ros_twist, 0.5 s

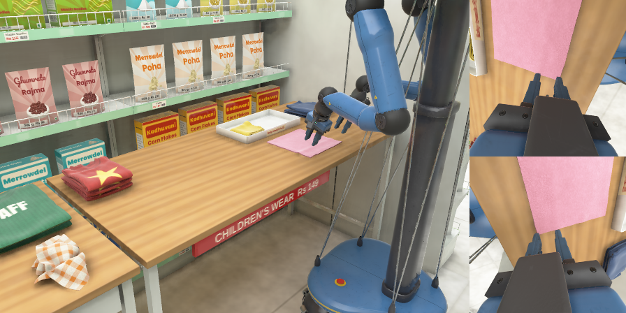R 280 -93 874, 36 6 -93, 93 -3 36, 30. L 293 122 877, 38 -18 -91, -92 3 -39, 30. Base. Camera -519 1423 1454, 64 -66 -40, -72 -69 -1

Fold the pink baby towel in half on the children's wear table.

right_twist: {linear: {x: 0.050, y: -0.003, z: 0.047}, angular: {x: -0.01, y: 0.17, z: 0.00}}
right_gripper: {position: 0.034}
left_twist: {linear: {x: 0.046, y: -0.004, z: 0.046}, angular: {x: 0.09, y: 0.18, z: 0.02}}
left_gripper: {position: 0.033}
cmd_vel: {linear: {x: 0.000, y: 0.000}, angular: {z: 0.000}}
